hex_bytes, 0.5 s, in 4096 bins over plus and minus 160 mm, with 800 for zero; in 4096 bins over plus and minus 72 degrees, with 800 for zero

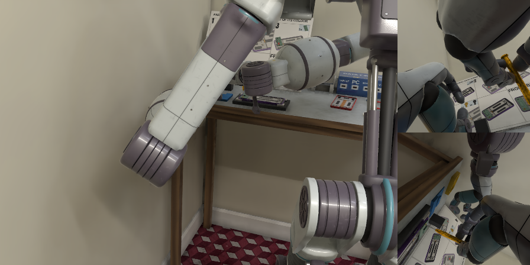R 160 321 1388, 43 9 90, -90 -1 43, 3, tips 20 44 153, 33 67 155, 8 68 154. L 84 350 1492, 44 36 82, 4 91 -42, 3, tips 24 -41 133, 27 -75 135, 9 -54 93. Base. Camera 1254, 1 37 93, 100 -3 0

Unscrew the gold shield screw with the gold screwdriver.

8027D37FF69B8037F3FFF800800800800800800800800800800800800800800800F93800800800800800800800800800800800800
